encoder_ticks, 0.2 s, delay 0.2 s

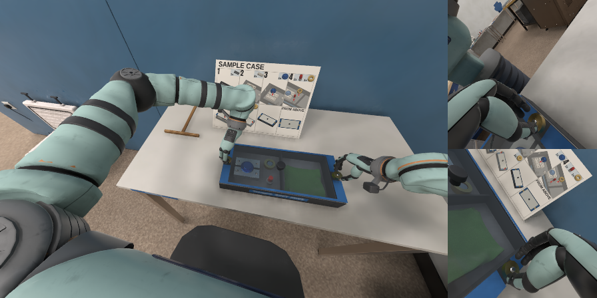R joints 80 92 -98 126 59 -39 67, 431 -295 943, -1 -1 -100, 94 33 -1, 24, tips 13 22 105, 18 58 105, 3 58 105. L joints 91 35 -92 80 162 -116 -91, 412 94 943, 0 1 -100, 99 -16 0, 18, tips 12 -24 105, 18 -55 106, 3 -55 105. Torso joints 281. Base. Head 14 49. Camera 113 18 1400, 57 16 -80, 25 -97 -2
2955,3095,933,3487,2719,1601,2808,24,13,22,105,18,58,105,3,58,105,3084,2444,999,2964,3896,731,1010,18,12,-24,105,18,-55,106,3,-55,105,281,0,0,2048,2211,2602

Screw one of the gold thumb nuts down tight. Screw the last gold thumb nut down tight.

2980,3094,900,3443,2821,1692,2586,45,13,10,105,18,68,106,3,69,105,3072,2459,1009,2959,3894,784,1051,43,13,-11,105,18,-68,106,3,-68,105,281,0,0,2048,2210,2602
